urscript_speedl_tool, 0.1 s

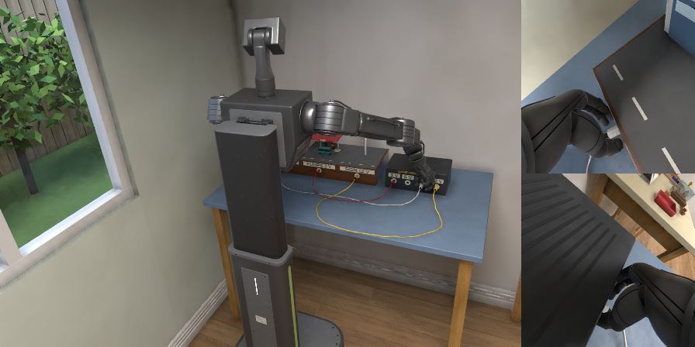R 601 958 1601, -19 97 18, 84 25 -49, 28, tips 13 19 105, 19 59 105, 5 59 105, -8 34 55, -19 33 49. L 2 956 1920, 39 91 -14, 87 -41 -26, 28, tips 12 -19 105, 20 -60 106, 6 -60 106, -8 -34 54, -18 -32 50. Base. Camera 1806, -5 46 89, 99 11 0

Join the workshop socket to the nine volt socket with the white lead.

speedl(in_tool([-0.065, 0.002, -0.036, 0.03, 0.07, -0.02]), a=5) # right
rq_move(166) # right
set_thumb([0.000, 0.000, 0.000]) # right
set_index([0.000, 0.000, 0.000]) # right
set_middle([0.000, 0.000, 0.000]) # right
set_ring([0.000, 0.000, 0.000]) # right
set_little([0.000, 0.000, 0.000]) # right
speedl(in_tool([-0.061, -0.015, -0.040, 0.01, 0.08, 0.24]), a=5) # left
rq_move(166) # left
set_thumb([0.000, 0.000, 0.000]) # left
set_index([0.000, 0.000, 0.000]) # left
set_middle([0.000, 0.000, 0.000]) # left
set_ring([0.000, 0.000, 0.000]) # left
set_little([0.000, 0.000, 0.000]) # left
set_base([0.000, 0.000, 0.00])
